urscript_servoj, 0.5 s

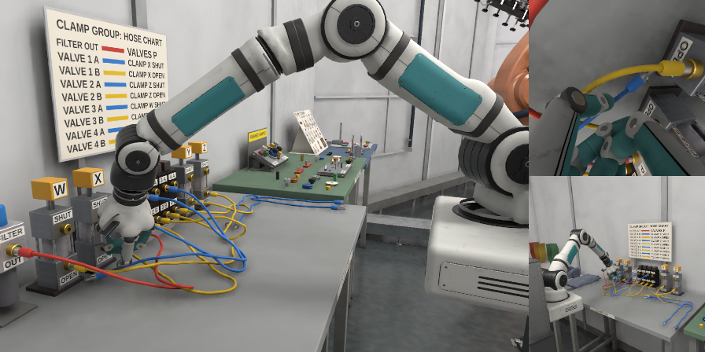R joints -26 47 78 -28 41 82, 735 241 59, 39 -15 -91, 71 -58 40, 26, tips 0 -19 147, -20 6 93, 16 22 147, -11 15 146, 12 4 124. Torso joints 670. Base. Camera 159 806 393, 40 -89 -22, -91 -41 1
servoj([-0.4490, 0.8229, 1.3572, -0.4826, 0.7189, 1.4388])
rq_move(213)
set_thumb([0.000, -0.019, 0.147])
set_index([-0.020, 0.006, 0.093])
set_middle([0.016, 0.022, 0.147])
set_ring([-0.011, 0.015, 0.146])
set_little([0.012, 0.004, 0.124])
set_torso([0.670])
set_base([0.000, 0.000, 0.0000])

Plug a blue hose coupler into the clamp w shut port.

servoj([-0.4454, 0.8425, 1.3431, -0.4823, 0.7104, 1.4281])
set_thumb([0.000, -0.018, 0.146])
set_base([0.000, 0.000, -0.0001])
